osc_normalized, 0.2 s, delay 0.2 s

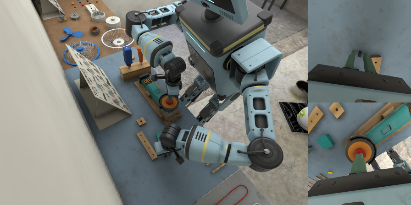R 322 111 139, 0 0 -100, -29 -96 0, 0. L 439 336 24, 0 1 -100, 99 -11 0, 25. Base. Camera 633 588 861, -25 -54 -81, -92 39 3

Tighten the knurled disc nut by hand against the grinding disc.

[0.001, 0.000, -0.032, 0.000, 0.000, 0.000, 1.00, 0.000, 0.000, 0.000, 0.000, 0.000, 0.000, 0.55, 0.000, 0.000, 0.000]
